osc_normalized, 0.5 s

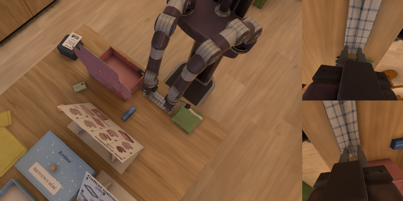R 497 -70 30, 3 0 -100, 100 0 3, 29. L 495 88 30, 4 -1 -100, -100 0 -4, 29. Base. Camera 968 264 1355, -31 -20 -93, -63 78 4

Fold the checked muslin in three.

[0.128, 0.000, -0.006, -0.007, 0.151, 0.001, 0.45, 0.136, -0.006, -0.015, 0.001, 0.157, -0.001, 0.46, 0.000, 0.000, 0.000]
